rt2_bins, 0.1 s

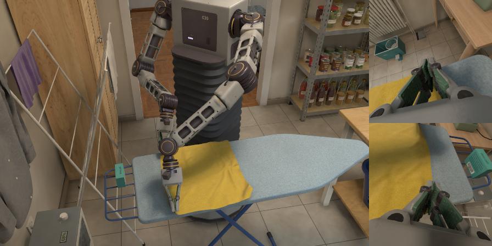R 571 105 915, 62 30 -72, 43 -90 -1, 2. L 802 353 913, 49 46 -74, 68 -73 0, 2. Camera 1422 896 1917, -64 -49 -59, -59 81 -3

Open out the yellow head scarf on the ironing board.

0 130 126 128 128 128 128 255 130 126 128 128 128 128 246
